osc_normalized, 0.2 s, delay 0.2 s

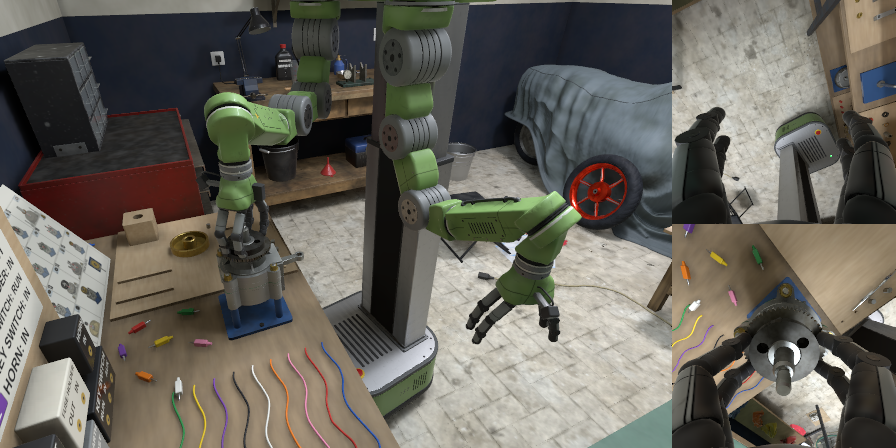R 484 166 196, 2 -1 -100, -77 -64 -1, 71, tips 19 -44 147, 18 44 146, -18 43 146, -18 -43 146. L 114 573 70, 0 0 -100, 85 -53 0, 126, tips 18 74 147, 18 -74 147, -18 -74 147, -18 74 147. Base. Camera 693 832 645, -47 -71 -52, -83 55 -1

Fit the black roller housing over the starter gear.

[0.001, 0.002, 0.004, -0.003, -0.004, 0.000, -0.40, 0.000, 0.000, 0.000, 0.000, 0.001, -0.001, 0.000, 0.016, -0.002, 0.000, -0.008, -0.001, 0.000, 0.000, 0.000, 0.000, 0.000, 0.000, -1.00, 0.000, 0.000, 0.000, 0.000, 0.000, 0.000, 0.000, 0.000, 0.000, 0.000, 0.000, 0.000, 0.000, 0.000, 0.000]
